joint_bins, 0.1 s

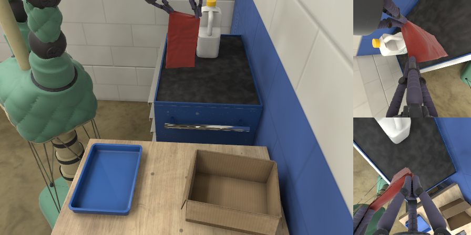R joints 4 4 38 63 -25 57 139, 617 -313 1248, 29 -5 -95, 66 -71 24, 5. L joints -49 25 25 84 -65 36 40, 537 -226 1262, 66 -21 -72, -65 -65 -40, 4. Torso joints 356. Camera -200 -1089 1677, 50 55 -67, 75 -67 0

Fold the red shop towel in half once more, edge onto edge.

133 122 130 133 140 117 119 1 132 129 123 130 147 121 114 0 128
